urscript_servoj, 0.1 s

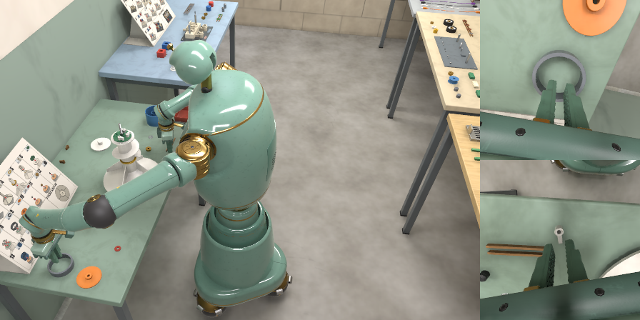R joints 45 46 -61 130 94 -123 97, 350 -185 759, 0 1 -100, -29 96 0, 16. L joints 104 56 -121 70 123 -74 32, 549 462 783, 0 0 -100, -1 100 0, 12. Torso joints 249. Base. Camera -220 1119 1992, 13 -72 -69, -98 -19 0
servoj([0.7801, 0.8038, -1.0703, 2.2673, 1.6415, -2.1532, 1.6865]) # right
rq_move(217) # right
servoj([1.8094, 0.9694, -2.1152, 1.2228, 2.1473, -1.2949, 0.5640]) # left
rq_move(227) # left
set_torso([0.249])
set_base([0.000, 0.000, 0.0000])

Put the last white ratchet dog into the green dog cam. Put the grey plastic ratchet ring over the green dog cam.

servoj([1.7934, 0.9641, -2.1117, 1.2129, 2.1410, -1.2795, 0.5552]) # left
